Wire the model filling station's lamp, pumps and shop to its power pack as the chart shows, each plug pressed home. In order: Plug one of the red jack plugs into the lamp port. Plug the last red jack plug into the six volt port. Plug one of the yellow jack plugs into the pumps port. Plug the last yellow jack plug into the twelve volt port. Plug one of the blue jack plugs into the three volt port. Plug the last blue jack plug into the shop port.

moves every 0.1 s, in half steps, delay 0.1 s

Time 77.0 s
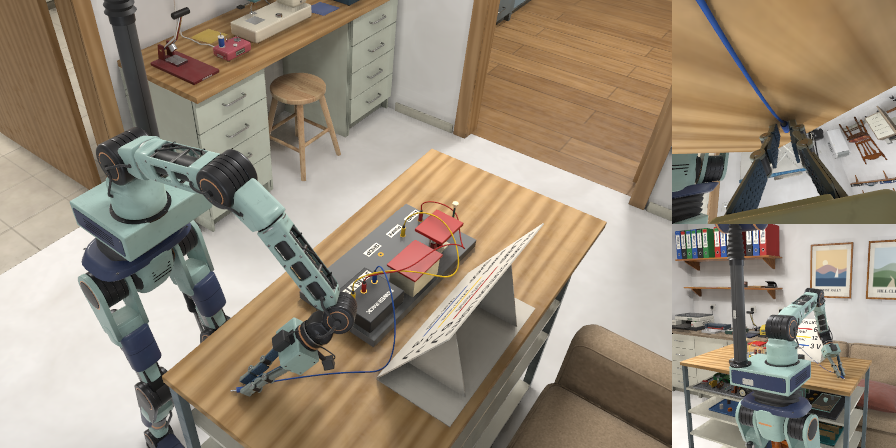C541 R453795453429570488517501401017e447686495

R498512499501500498493
R500510500501500498494
R500510500501500498494
R500506500501500498494
R500498500
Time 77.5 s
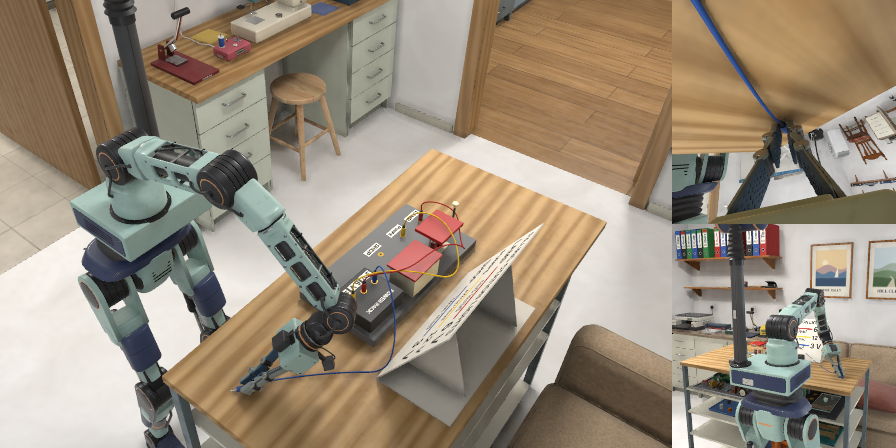C541 R453795453429570488517501401011e447686495

R497484501501500494500
R494466499502500490500
R492458499503500488500
R492462499503500488500
R496474498502500490500
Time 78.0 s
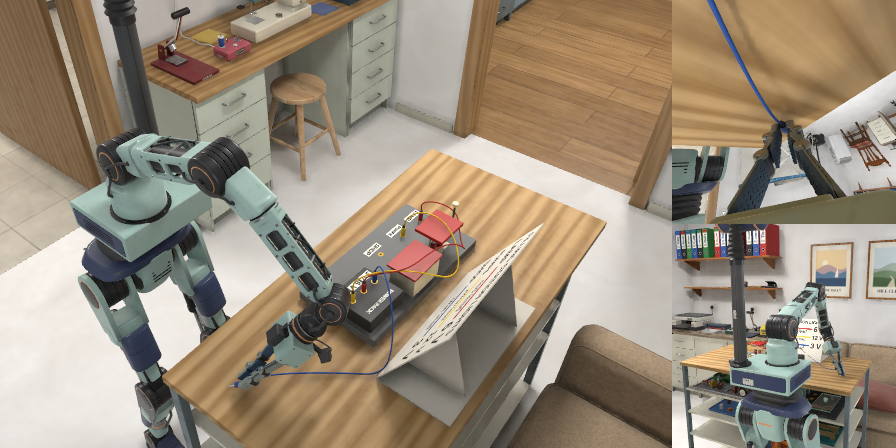C541 R452789453434574489518501402011e443677495

R500488500
hold
hold
hold
hold
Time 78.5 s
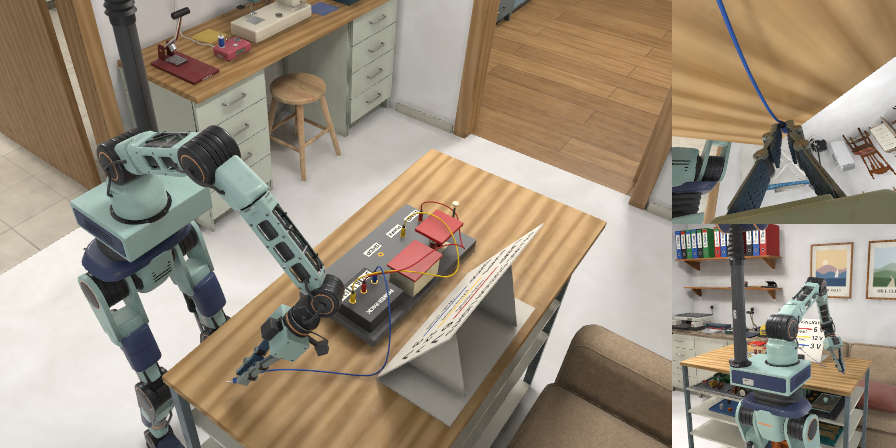C541 R452786452437577489518501402011e440672495

R502490510501502494500
R509476524501506487500
R521458547504512477500
R536450567507514470500e451424517
R545448584506516468500e448422527
